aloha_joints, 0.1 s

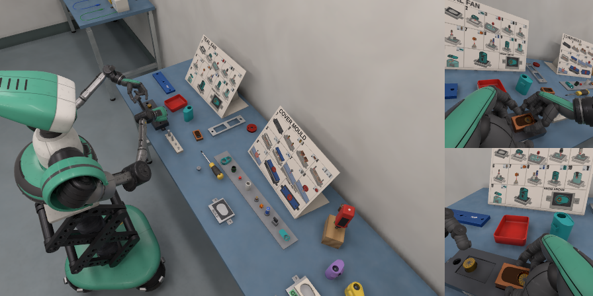R joints 51 -15 -67 64 8 -51 87, 496 302 43, 0 60 -80, 100 1 1, 22, tips 15 18 124, 15 66 125, 7 45 63, -10 43 56, -22 42 51. L joints 5 37 29 94 94 -85 1, 442 368 128, -7 -81 -58, -100 8 1, 30, tips 15 -16 125, 16 -78 125, 6 -44 74, -10 -40 66, -22 -39 60. Torso joints 254. Base. Camera 169 -914 1237, 33 54 -77, 86 -51 1
[0.082, 0.652, 0.510, 1.633, 1.632, -1.479, 0.021, 0.31, 0.015, -0.016, 0.125, 0.016, -0.078, 0.125, 0.006, -0.044, 0.074, -0.010, -0.040, 0.066, -0.022, -0.039, 0.060, 0.888, -0.254, -1.169, 1.119, 0.139, -0.896, 1.511, 0.23, 0.015, 0.018, 0.124, 0.015, 0.066, 0.125, 0.007, 0.045, 0.063, -0.010, 0.043, 0.056, -0.022, 0.042, 0.051, 0.254, 0.000, 0.000, 0.000]

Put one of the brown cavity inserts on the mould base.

[0.083, 0.651, 0.509, 1.632, 1.632, -1.479, 0.021, 0.31, 0.015, -0.016, 0.125, 0.016, -0.078, 0.125, 0.006, -0.044, 0.074, -0.010, -0.040, 0.067, -0.021, -0.039, 0.060, 0.791, -0.301, -1.037, 1.119, 0.047, -0.904, 1.392, 0.07, 0.018, 0.037, 0.120, 0.018, 0.049, 0.120, 0.007, 0.045, 0.063, -0.010, 0.044, 0.055, -0.021, 0.041, 0.051, 0.254, 0.000, 0.000, 0.000]
